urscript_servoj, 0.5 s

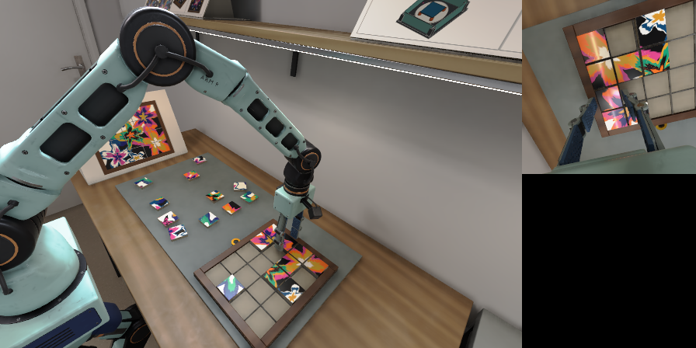R joints 18 43 -1 92 1 46 70, 546 -173 46, 0 0 -100, -100 -1 0, 58. Torso joints 330. Base. Camera 127 -456 598, 59 58 -56, 73 -69 6
servoj([0.3079, 0.7450, -0.0220, 1.5992, 0.0217, 0.7964, 1.2172])
rq_move(148)
set_torso([0.330])
set_base([0.000, 0.000, 0.0000])

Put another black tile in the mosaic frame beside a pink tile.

servoj([0.2916, 0.7119, -0.0196, 1.5981, 0.0176, 0.8312, 1.2162])
